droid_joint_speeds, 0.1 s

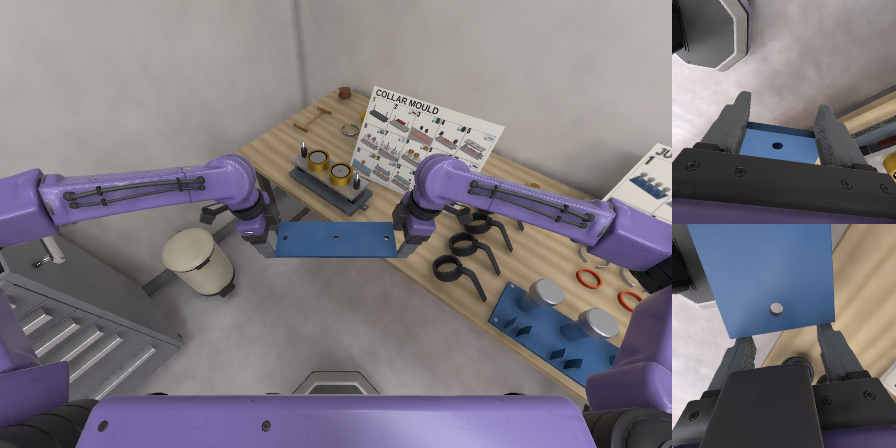R joints 86 54 88 115 -62 -94 -1, 452 -154 979, 0 15 -99, 100 0 0, 66. L joints 109 50 62 115 -58 -78 -9, 452 154 978, 0 -16 -99, 100 0 0, 67. Torso joints 809. Base. Head 0 55. Camera 124 1 1514, 57 0 -82, 0 -100 0

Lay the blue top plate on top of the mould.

[0.00, -0.01, 0.00, -0.02, 0.00, 0.00, -0.01, 0.30, -0.01, -0.01, 0.00, -0.02, 0.01, 0.00, -0.01, 0.30, 0.000, 0.001, 0.000, -0.12, 0.00, 0.00]
